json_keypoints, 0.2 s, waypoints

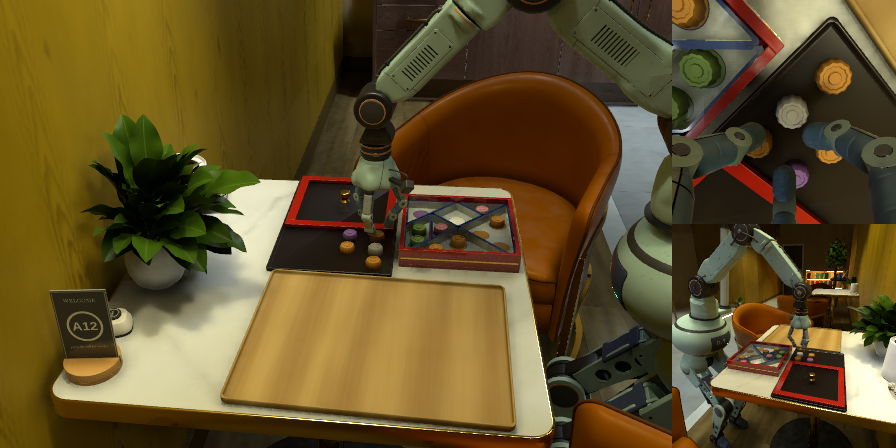R 515 35 822, -1 0 -100, 90 43 -1, 31, tips 0 -24 147, 21 12 147, -20 12 147. Base. Camera 216 1231 1538, 26 -82 -50, -96 -29 -2
{"arm": {"points": [515.8, 35.1, 942.0, 491.5, 23.9, 822.2, 538.0, 45.8, 821.8], "thumb": [0.0, -23.6, 146.9], "index": [20.5, 12.1, 146.8], "middle": [-20.4, 12.2, 147.0]}, "base": [0.0, 0.0, 0.000]}

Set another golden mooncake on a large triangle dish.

{"arm": {"points": [553.5, 49.0, 940.0, 531.7, 35.7, 820.0, 575.3, 62.7, 820.0], "index": [20.5, 12.4, 146.9], "middle": [-20.3, 12.2, 147.0]}}
